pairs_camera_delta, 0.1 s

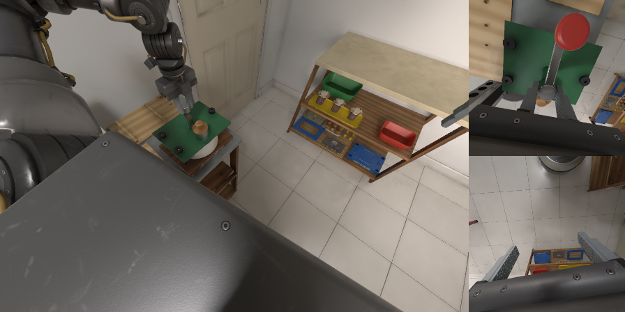R 526 -50 355, 0 51 86, -85 -46 27, 110. L -170 -170 582, 0 52 86, 66 -65 39, 30. Base. Head 32 59. Camera 635, 0 -51 -86

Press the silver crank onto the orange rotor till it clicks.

R: position x=+0 y=+0 z=+0 | L: position x=+0 y=+1 z=+3 rotation rx=+0.1 ry=-0.1 rz=+0.1 grip=-9 | base forward=+0 left=+0 turn_left=+0.0 | head pan=-0.1 tilt=+0.0
